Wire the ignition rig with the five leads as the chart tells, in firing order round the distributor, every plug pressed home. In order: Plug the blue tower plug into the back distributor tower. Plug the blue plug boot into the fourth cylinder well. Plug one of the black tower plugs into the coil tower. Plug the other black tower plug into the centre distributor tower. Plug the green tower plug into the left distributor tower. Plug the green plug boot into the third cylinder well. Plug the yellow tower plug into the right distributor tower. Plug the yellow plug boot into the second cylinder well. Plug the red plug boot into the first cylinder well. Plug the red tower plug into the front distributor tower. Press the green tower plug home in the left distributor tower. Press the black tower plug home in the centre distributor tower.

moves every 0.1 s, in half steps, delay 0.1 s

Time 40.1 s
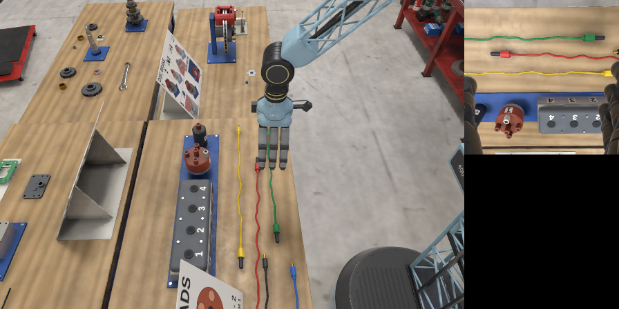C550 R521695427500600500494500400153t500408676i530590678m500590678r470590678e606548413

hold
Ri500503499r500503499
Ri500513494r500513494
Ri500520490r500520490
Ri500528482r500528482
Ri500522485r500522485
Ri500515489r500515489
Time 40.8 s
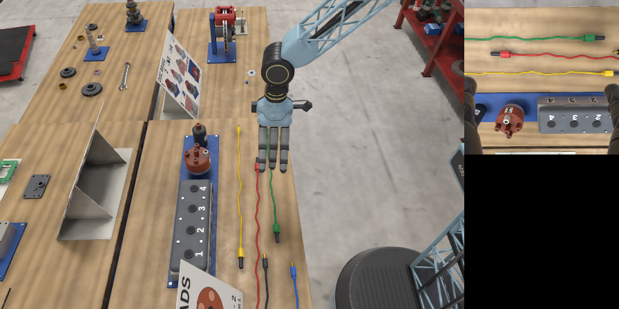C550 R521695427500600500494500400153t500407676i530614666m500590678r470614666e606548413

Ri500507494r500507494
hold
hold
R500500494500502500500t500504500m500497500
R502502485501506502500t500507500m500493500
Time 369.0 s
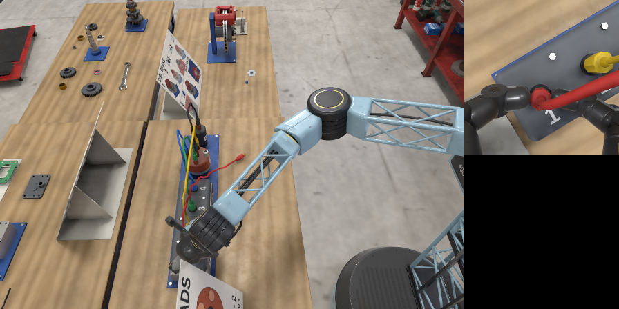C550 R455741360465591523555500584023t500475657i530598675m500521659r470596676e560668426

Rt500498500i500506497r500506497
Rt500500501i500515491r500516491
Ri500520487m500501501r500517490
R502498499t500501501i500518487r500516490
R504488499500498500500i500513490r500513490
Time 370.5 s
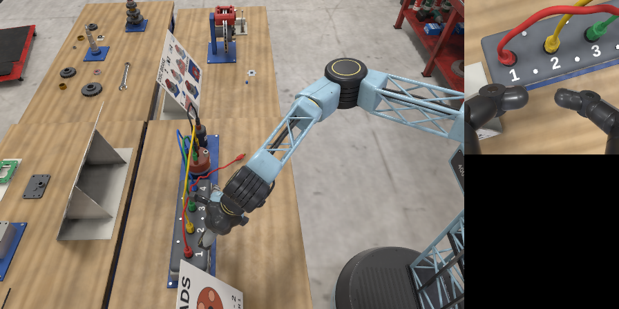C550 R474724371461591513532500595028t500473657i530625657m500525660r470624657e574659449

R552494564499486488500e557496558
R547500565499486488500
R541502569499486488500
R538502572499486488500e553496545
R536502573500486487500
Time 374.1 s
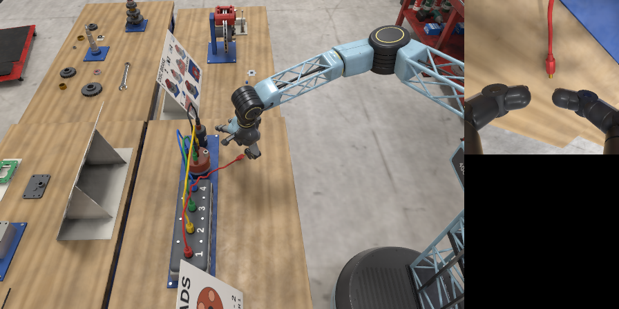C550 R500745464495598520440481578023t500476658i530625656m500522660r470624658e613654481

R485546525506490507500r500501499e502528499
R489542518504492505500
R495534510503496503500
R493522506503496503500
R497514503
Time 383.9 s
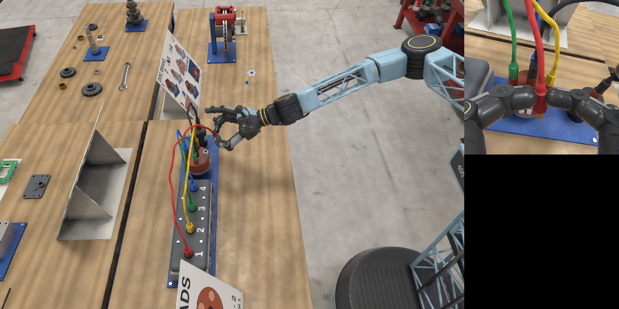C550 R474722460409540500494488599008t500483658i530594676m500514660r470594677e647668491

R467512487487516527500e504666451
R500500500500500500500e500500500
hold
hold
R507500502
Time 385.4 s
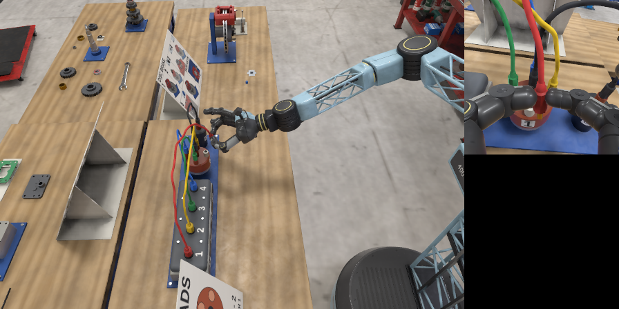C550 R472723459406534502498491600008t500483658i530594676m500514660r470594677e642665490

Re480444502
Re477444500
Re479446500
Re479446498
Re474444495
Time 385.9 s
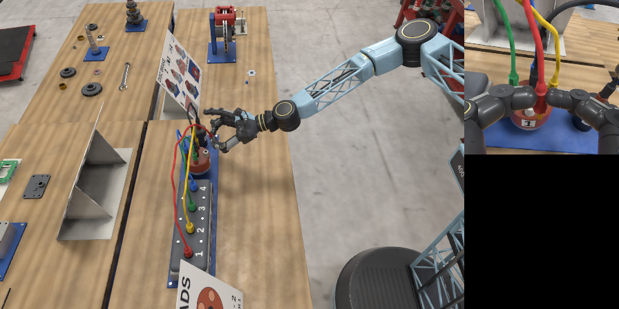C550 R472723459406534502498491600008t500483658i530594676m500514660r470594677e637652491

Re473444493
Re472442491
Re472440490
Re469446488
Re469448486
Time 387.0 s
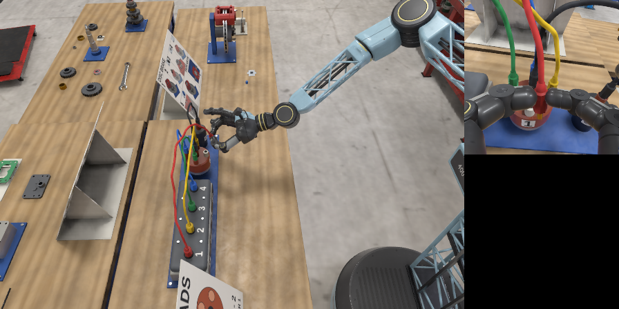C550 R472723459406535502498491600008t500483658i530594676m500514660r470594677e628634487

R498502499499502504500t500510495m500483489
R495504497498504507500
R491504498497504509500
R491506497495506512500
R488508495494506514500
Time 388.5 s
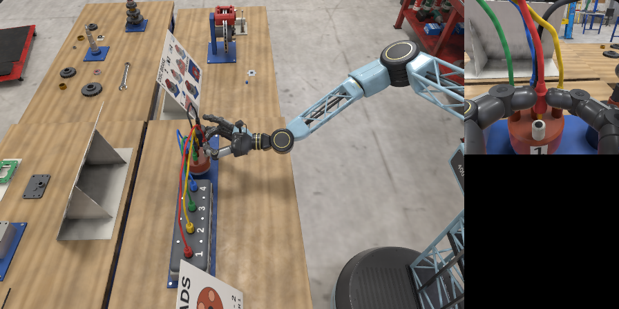C550 R465727457401509513513502599008t500483658i530594676m500514660r470594677e631671486

hold
hold
R500502500
R500504500501500502500
R500506500
R500508500
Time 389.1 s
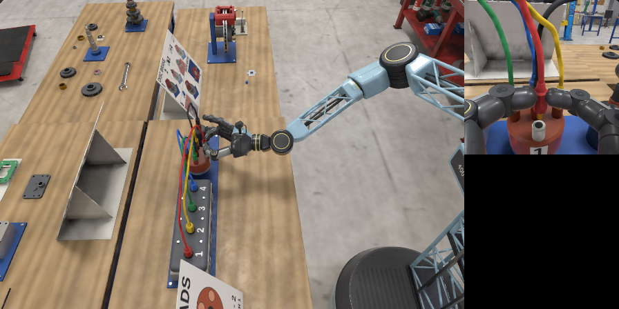C550 R465728457401508513513501599008t500483658i530594676m500514660r470594677e631672486

R500510500499500502500
R500510500
R500508500501500502500
R500504500
hold
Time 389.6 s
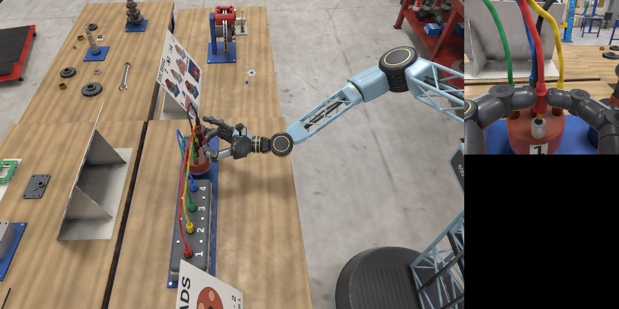C550 R465730457401506513513502599008t500483658i530594676m500514660r470594677e631676485

hold
R501502498
hold
R501504498
hold
R500504500
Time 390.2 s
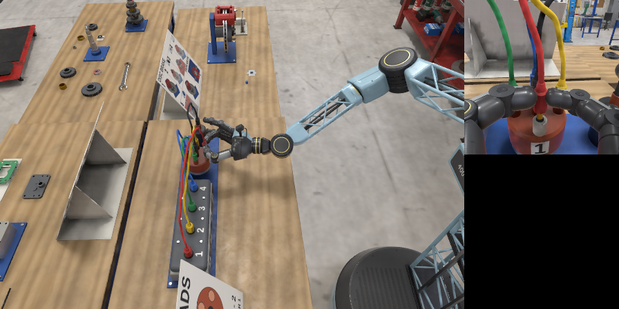C550 R465731457401506513513502599008t500483658i530594676m500514660r470594677e631677485

R498506501
R500508500
R500508500
R500510500
R500510500
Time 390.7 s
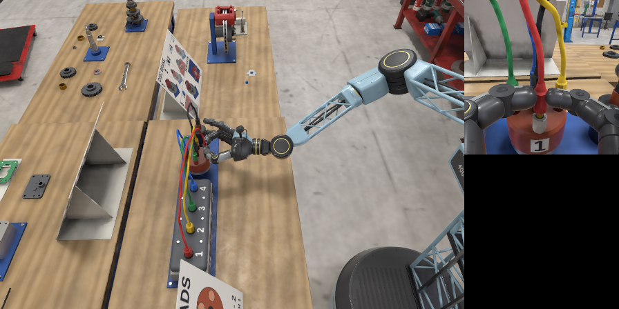C550 R465732457401506513513502599008t500483658i530594676m500514660r470594677e631678485

R500512500
R499514498
R499512498
R499512498
hold
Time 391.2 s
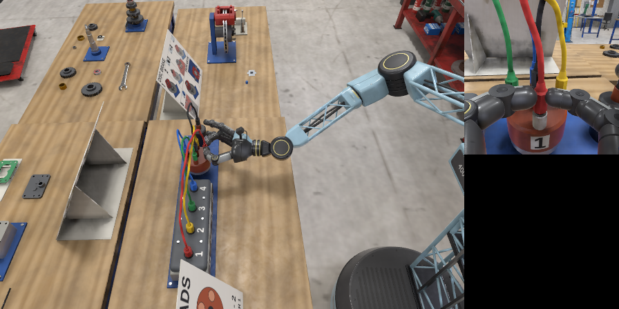C550 R465734457401506513513502599008t500483658i530594676m500514660r470594677e631679484

R499510498
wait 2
Rt500514492i500501500m500476483r500501499
R501510498t500516491m500474481
R501512498t500517490m500472480
R500514500i500499500
R499516498
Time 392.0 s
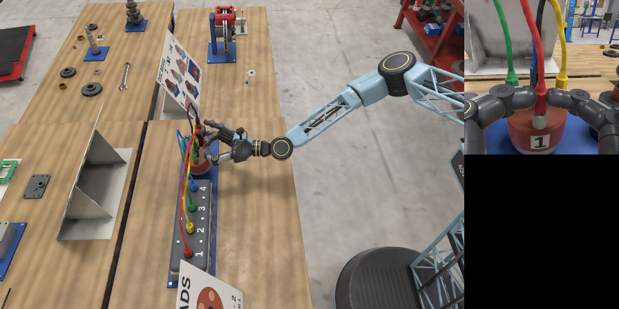C550 R465734457401506513513502599008t500483658i530596676m500514660r470595676e631680484

R499518498r500499500
R499516498
R499514498
R499516498
R499518498
R499520498t500517489m500473482
hold
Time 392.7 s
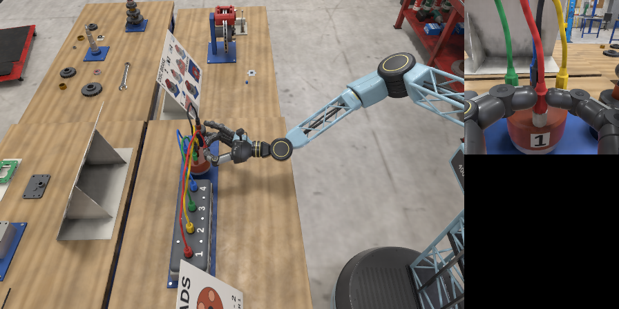C550 R465735457401506513513501599008t500483658i530594676m500514660r470594676e631681484

hold
R499518498
R499514498
R499510498
R499508498
R499504498
R499502498
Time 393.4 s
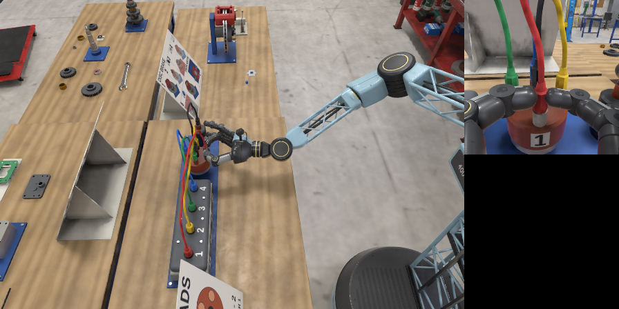C550 R465735457401506513513502599008t500483658i530594676m500514660r470594676e631680484

R499500498
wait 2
Rt500509495m500485492
R500500500t500499500m500499500
Rm500501500
R500500500t500499500
R500500500t500499500m500501500
R504500499t500499500i500502499m500501500r500502499
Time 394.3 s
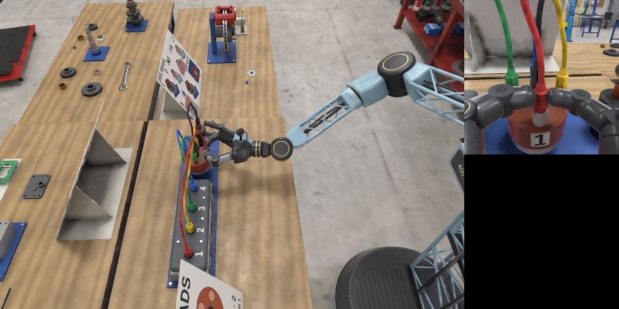C550 R465735457401506513513502599011t500482658i530594676m500515660r470594676e631680484

R508498500t500495500i500506497m500505500r500506498
R514494498499500498500t500491500i500516492m500510500r500517491
R522490496500500494500t500489500i500517491m500511499r500520489
R529488493499500490500t500488501i500516490m500511499r500519488
R533484490497500484500t500489501i500514490m500510500r500514490
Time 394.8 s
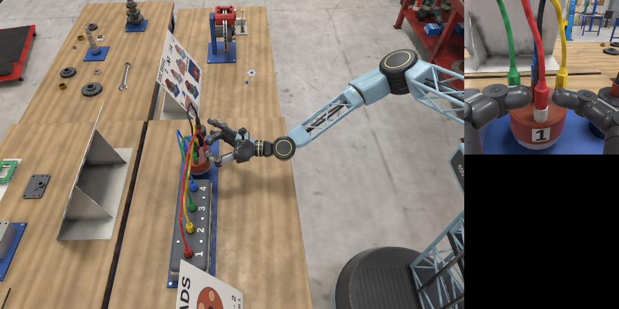C550 R468734456401508513513502599026t500474658i530608670m500524660r470608669e633677485

R534480488496500480500t500489505i500512491m500511505r500509493
R533476486498498478500t500489509i500508493m500511510r500506495
R530478487498498478500t500492507m500508508
R516484491497500484500i500503497
Rt500498502i500503497
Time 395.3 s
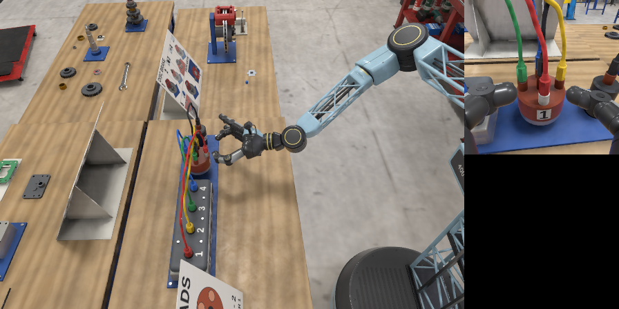C550 R477729454404524512513502599058t500459665i530621660m500540668r470624658e633655489

Rt500498501i500503497
R501500502t500500499i500503497
Rt500501499i500503497
Ri500503497
R499500498t500505494i500506495m500496495
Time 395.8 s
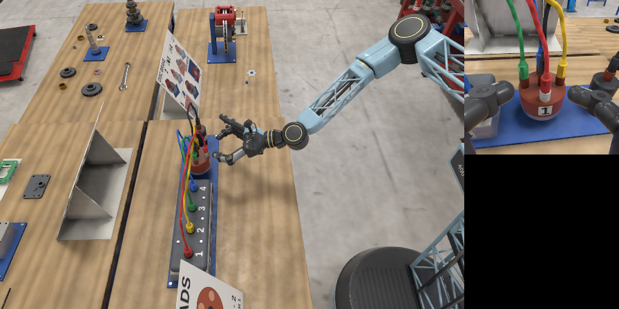C550 R477729453405527512513502599061t500457667i530619662m500541669r470624658e632651489

R498500494502502499500t500508490m500493491
R497500488502506499500t500511491m500490492
R492502481502508501500m500490496
R489502476501512502500t500505498m500490499
R486502473501516502500t500503500m500494500
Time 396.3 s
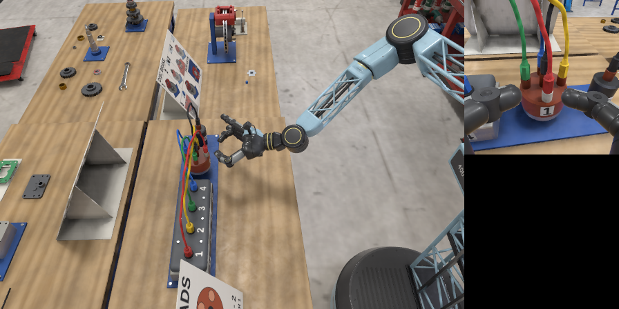C550 R477729451405527516517501599041t500467658i530624658m500531660r470624658e629650488

R481500472502518501500t500503501m500495500
R479500473502520501500t500504502m500496500
R477500478502524501500t500505501
R474502483503528503500t500502500m500498499
R471502486503528503500t500506498i500498502m500492496r500498502
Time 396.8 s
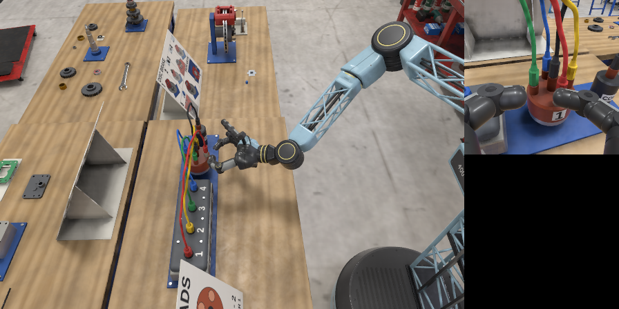C550 R471729445409525533534500594026t500473658i530624657m500522660r470624657e613655481

R469502495503528503500t500502500i500500499m500499500r500500499
R469500501503528503500t500501500m500498500
R469500501503526503500t500501501i500502498m500504502r500502498e447538461
R471500500503526503500i500503497r500503497
R472500504501528504500t500501500i500503497r500503497
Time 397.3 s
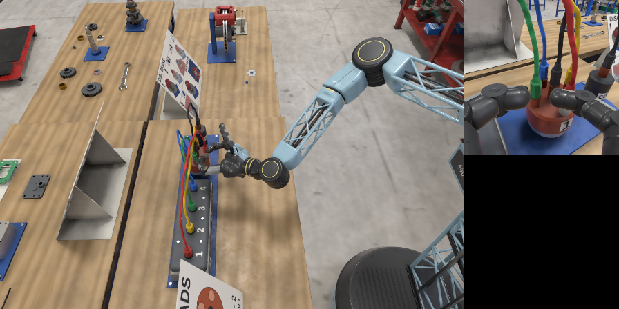C550 R465729444417522552553499585021t500475658i530620661m500519659r470620661e601661474

R473502506503530503500i500505496r500505496
R475502505503532503500i500503497
R479502506503532503500r500505496
R481504508502530501500i500505496r500504496
R484506509502528501500i500503497r500502498
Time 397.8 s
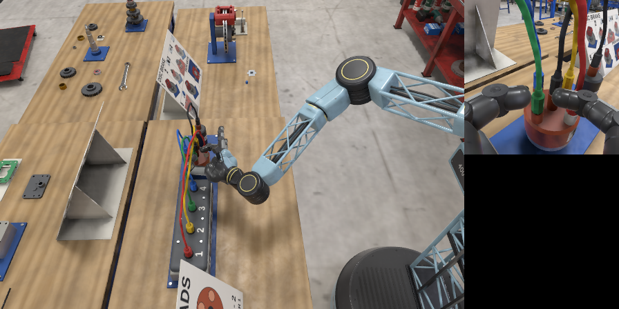C550 R458730446433519572573500568023t500476658i530620661m500522660r470623659e588669462

R486506508502524501500
R490504507501520502500i500505496
R493502506501516502500i500503497
R497500505500510500500
R498500501500504500500i500505496
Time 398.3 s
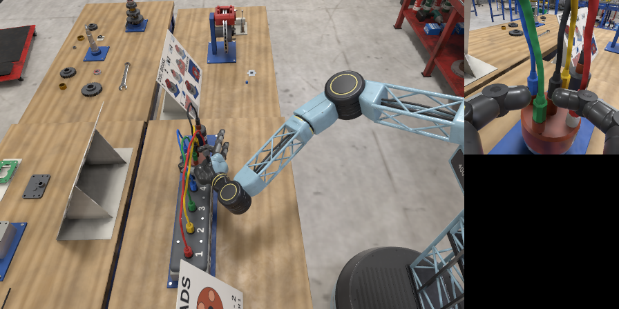C550 R456731449448517584585500553023t500476658i530621660m500522660r470625657e579674452

Ri500503497
hold
Ri500505496
Rt500503500i500505495m500497500
R499500502t500505500m500495500
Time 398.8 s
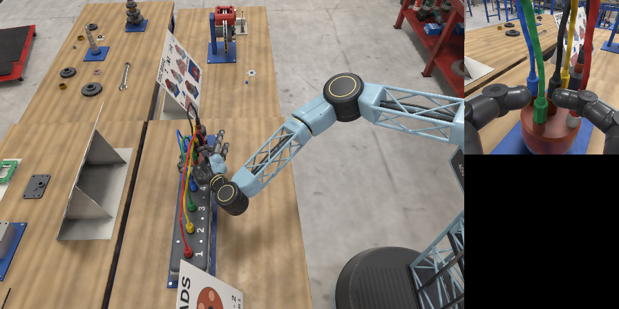C550 R455731449450517585586500551023t500476658i530619662m500522660r470625657e578674450

hold
Rt500504500m500495500
Rt500503500
R500502500t500500499i500505496m500497498r500499501
R500504500t500505497i500502498m500491495r500494505
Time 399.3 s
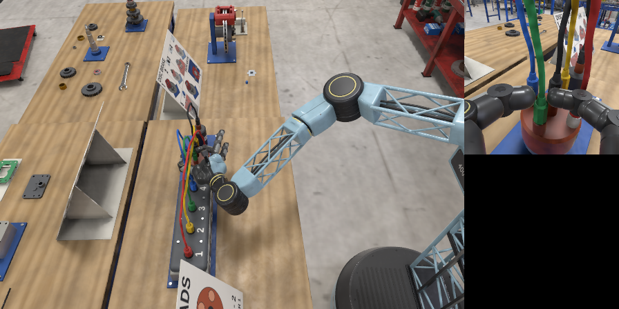C550 R455731449450517585586500551011t500482658i530619662m500515660r470625657e578674450

R500506500t500501500i500505495m500499500r500499500
R500506500t500502499i500503497m500497499r500499501
R500508500t500504498i500499500m500493497r500494505
R500508500i500496503
R502510499t500504499i500494505m500494498r500492506
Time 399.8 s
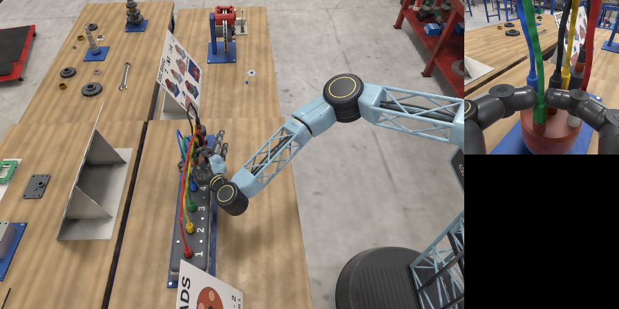C550 R455732449450517585586500551006t500483657i530618663m500513658r470622659e578675450

R502514499t500503500i500496503m500495499r500492506
R500516500t500502500i500497502m500497500r500492505
Ri500499500r500492505
Rt500501500i500502499m500498500r500494504
Ri500502498r500498501
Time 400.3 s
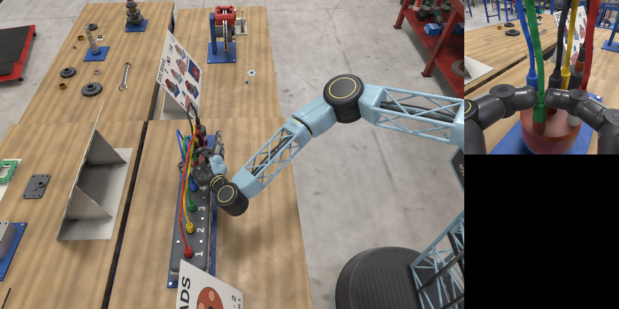C550 R455732449450517585586500551006t500483657i530609669m500512659r470608669e578675450

Rm500499500r500503498
Ri500503498r500506496
R500514500i500504497r500509494
R500516500t500500501i500505496m500499500r500508494
Ri500505496r500507495
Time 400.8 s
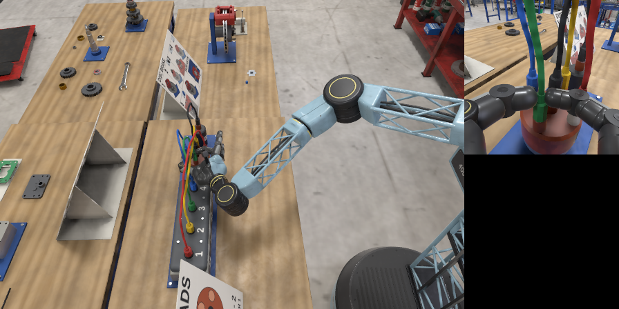C550 R455733449450517585586500551007t500483657i530614666m500513659r470612667e578675450

R500518500i500505496m500499500r500505496
Ri500504497r500504497e501514498
Ri500503498m500499500
Rt500501499m500498500r500502499
Rt500503498i500499501m500495498r500500501
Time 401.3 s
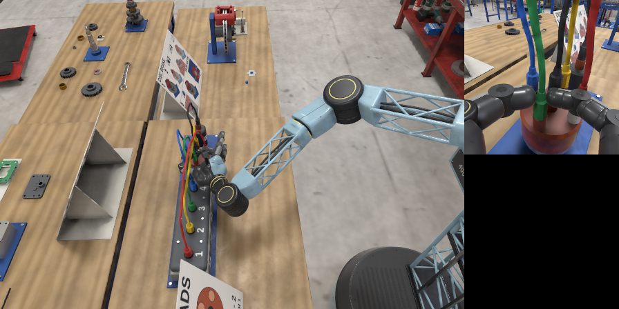C550 R455734449450518585586500551012t500481659i530620661m500516660r470620661e578677450

Rt500505498m500492497r500494504
R500500500t500502499i500499501m500496498r500497502
R500498500t500500501i500501499m500500501r500502498
R500494500t500499500m500501500
R501488502t500499500i500501499m500501500
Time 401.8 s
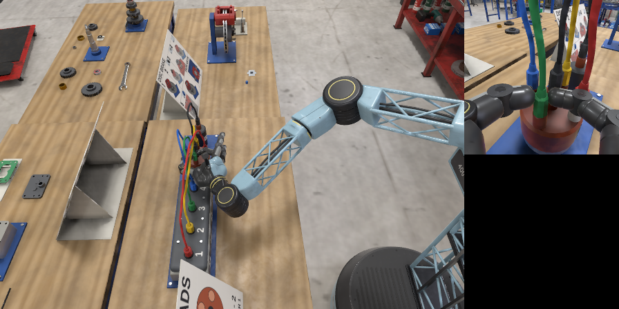C550 R455735449450518585586500551013t500481659i530620661m500517661r470618663e578677450

R499486502t500499499m500501499
R501488502t500498500m500502500
R500490500t500495500i500503497m500505500r500501499
R500492500t500496500i500505496m500504500r500502498
R500494500t500498499r500503498
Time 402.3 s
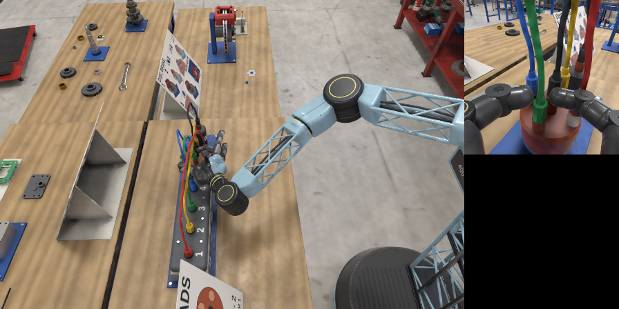C550 R455731449450517585586500551020t500477659i530618663m500520661r470621660e578675451

Rm500501499r500503498
Ri500505496m500500499
Rr500500499
hold
R501500498500498500500r500501499
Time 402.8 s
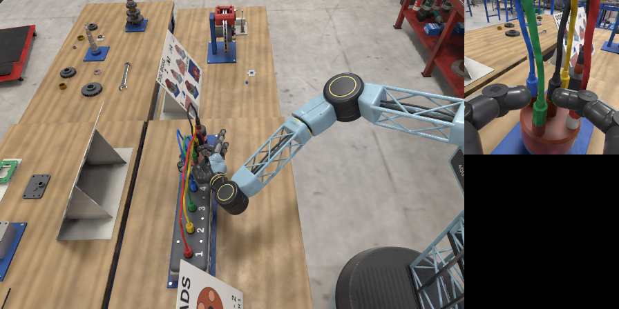C550 R455731449450517585586500551023t500476658i530623658m500522660r470624658e578675451

R503500497500496500500r500503497
R505498494500492500500r500503497
R506494492500488500500r500505496
R508492491500486500500r500503497
R514492492500484500500
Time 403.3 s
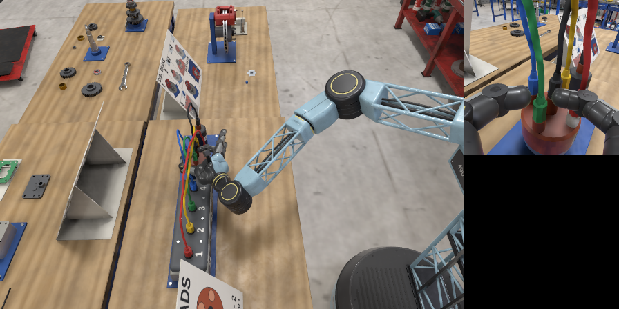C550 R456731448445517582583500555023t500476658i530625657m500522660r470620661e580673453

R518492490500482500500r500504496
R522490491500482500500r500503497
R523490493500486500500r500503497
R524494497500492500500r500503497e526496524
R523498500r500503497
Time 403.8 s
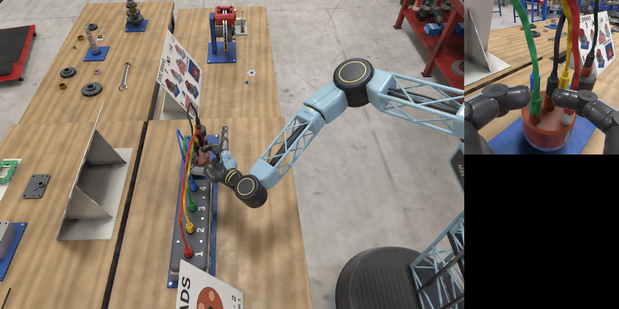C550 R460728446434517573575500567023t500476658i530625657m500522660r470619662e587669462

R521500502r500503497
R517498501500502500500r500503497
R511500503500504500500r500503497
R507500504
hold
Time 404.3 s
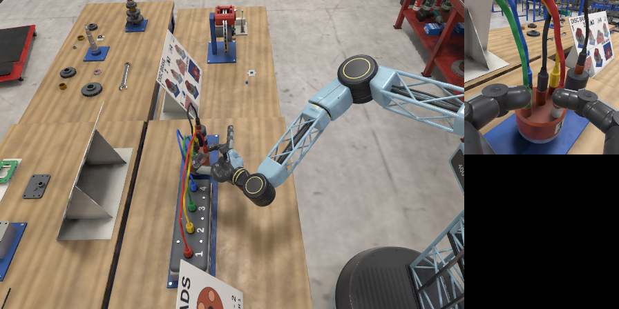C550 R465728446434518573574500567023t500476658i530625657m500522660r470616664e591669464

hold
Rr500506495
hold
Rt500496500m500504500
R498500499t500493500m500507500r500505496
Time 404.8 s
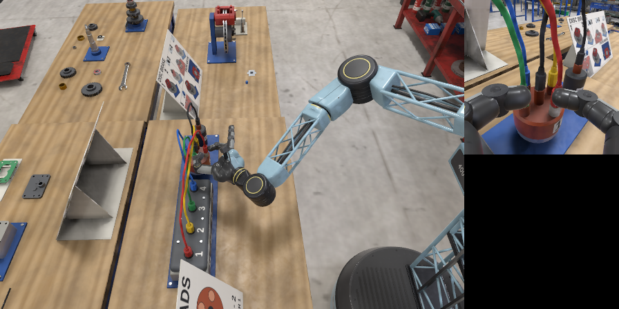C550 R466728446435517574575500567023t500476658i530625657m500522660r470617664e591669465

Rt500490501m500510500r500505496
R498500501t500489502m500511502r500505496
R499500502t500488507m500512507r500504496
R497500505t500489510m500510511r500503497
R495500504t500490512m500510512
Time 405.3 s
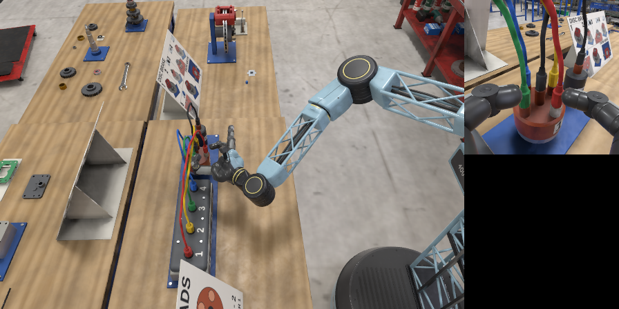C550 R465728447435517574575500566048t500464660i530625657m500535663r470623659e591669464

R493500506
R492500509
R491500511
R489500512
R487500512
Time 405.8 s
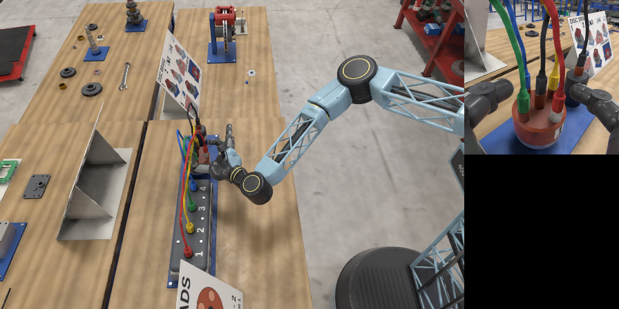C550 R463728449435517574575500566068t500454673i530625657m500545674r470625657e590669464

R484500517
R483500520t500499500
R483498520
R483498520t500499500
R485498519
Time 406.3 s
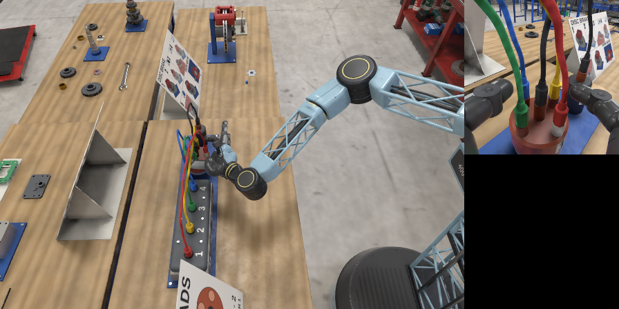C550 R459728453435517574575500566069t500453673i530625657m500545675r470625657e590668464

R486500517
R489500514
R494500508
R497500505
hold
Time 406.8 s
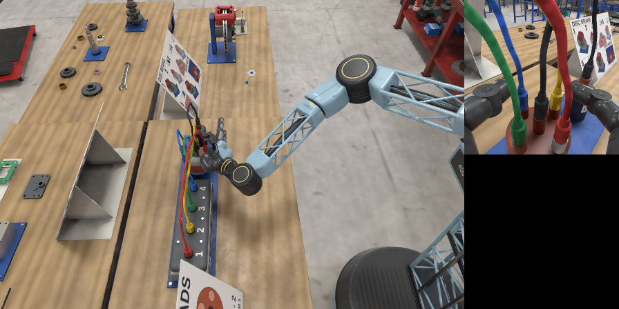C550 R456728457435517574575500566069t500453673i530625657m500545675r470625657e589667463

hold
hold
Rt500504495m500496495
Rt500508489m500492489
R500498500t500510486m500490487
Rt500510489m500490490
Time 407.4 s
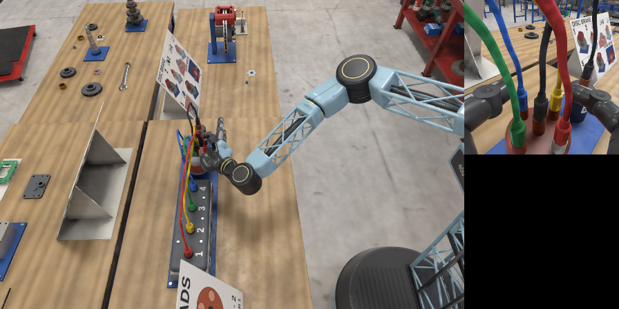C550 R456728457435517574575500567060t500457669i530625657m500540670r470625657e589667463

Rm500490495
Rt500505497m500490498
Rt500503500m500490500
Rt500503501m500495500
Rt500505502m500496500
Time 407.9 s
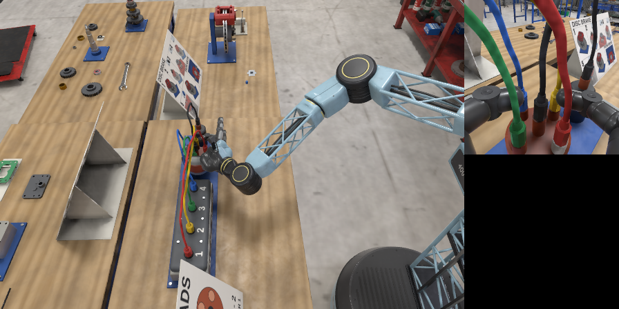C550 R456728457435517574575500567033t500469656i530625657m500525660r470625657e589667463

Rt500506501
hold
Rt500504500
Rt500501500
Rt500502499i500498501m500495498r500498502
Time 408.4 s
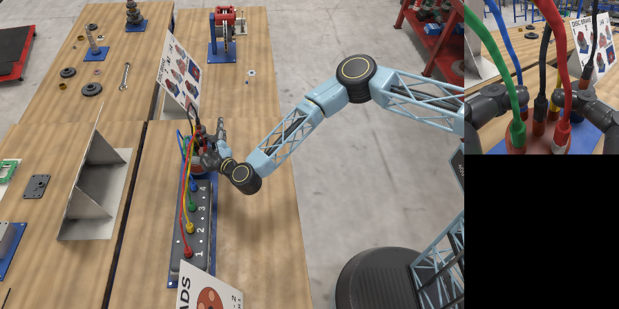C550 R456728457435517574575500567023t500475658i530625657m500521660r470625657e589667463

Rt500501500i500500499m500499500r500501500
Rt500501500i500501499m500499500
Rt500502500m500502501
R498500501
hold
R498500501
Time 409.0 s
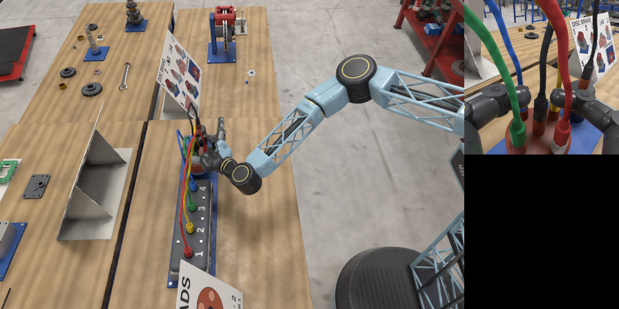C550 R456728457435517574575500567020t500476658i530625656m500520660r470624657e589667463

R498500501
R499500502
hold
R499500504
hold
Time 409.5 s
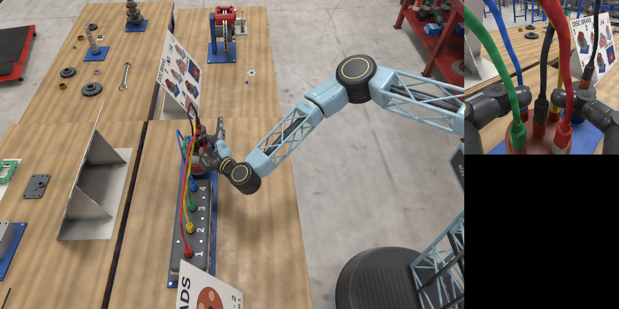C550 R455728458435517574575500566020t500477658i530625656m500520660r470624657e589667463

hold
hold
R500502500
R499502502
R499502502
hold
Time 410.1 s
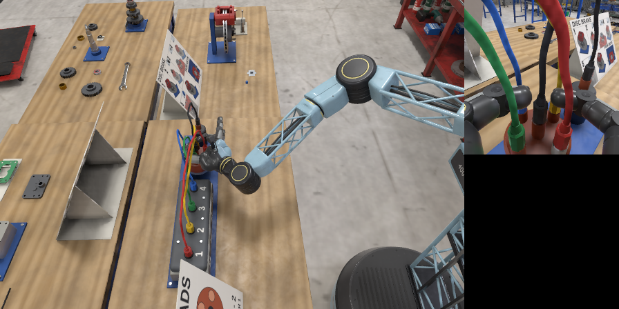C550 R455728458435517574575500566020t500477658i530625656m500520660r470624657e589667463

hold
Rt500503500m500497500
Rt500505500m500495500
hold
Rt500504500m500495500
Rt500503500m500495500
Rt500503500m500495500
